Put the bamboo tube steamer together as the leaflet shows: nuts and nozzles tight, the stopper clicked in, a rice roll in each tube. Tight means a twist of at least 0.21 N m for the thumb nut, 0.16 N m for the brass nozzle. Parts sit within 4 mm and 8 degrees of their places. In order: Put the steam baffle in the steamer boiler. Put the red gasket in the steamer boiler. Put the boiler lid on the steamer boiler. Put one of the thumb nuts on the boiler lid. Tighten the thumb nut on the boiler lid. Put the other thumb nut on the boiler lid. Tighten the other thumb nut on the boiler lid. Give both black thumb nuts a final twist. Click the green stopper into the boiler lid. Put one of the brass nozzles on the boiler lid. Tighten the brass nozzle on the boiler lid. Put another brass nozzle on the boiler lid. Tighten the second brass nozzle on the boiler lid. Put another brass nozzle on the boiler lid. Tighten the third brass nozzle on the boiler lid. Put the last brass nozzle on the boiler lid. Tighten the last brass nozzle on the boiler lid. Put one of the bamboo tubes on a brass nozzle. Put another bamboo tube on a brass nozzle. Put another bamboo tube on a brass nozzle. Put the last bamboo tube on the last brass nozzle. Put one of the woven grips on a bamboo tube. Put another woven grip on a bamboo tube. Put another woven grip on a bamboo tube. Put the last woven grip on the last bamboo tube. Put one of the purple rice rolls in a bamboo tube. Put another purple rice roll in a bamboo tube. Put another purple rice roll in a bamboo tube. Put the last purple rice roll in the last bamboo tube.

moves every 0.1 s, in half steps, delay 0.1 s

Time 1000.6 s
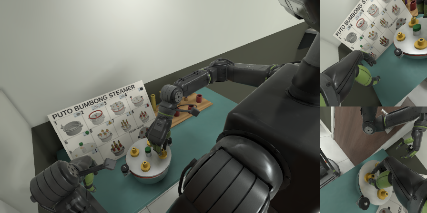C538 R494632347501600499446500416004t515534624i516561625m506545563r490542556l478542551e563585417 L438626315500600500536500407041t515481624i523425625m506425625r490460566l478461560e483634266

hold
Rt501509497i501491497m500500501r500500501l500500501
Rt500498500i500502500m500500502r500499502
Rt500495500i501505500m500500503l500499502
Rt496497500i505504500r500499502l501499502
Rt491500500i509500500m500500502r500500502
Rt488505500i511496500m500500502r500500502l501500502
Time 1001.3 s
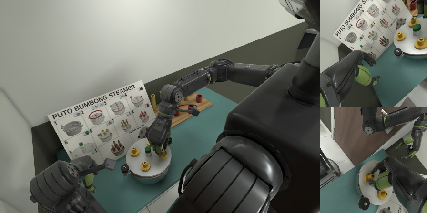C538 R494632347501600499446500416010t513530625i519565625m506545566r490541559l478541553e563585417 L438625315500600500536500407041t515481624i523425625m506425625r490460566l478461560e483634266

Rt489506500i509494500
Rt497508500i503493500m500500502r500500501
Rt505510499i497490498r500500501l500500501
Rt510513498i493487496
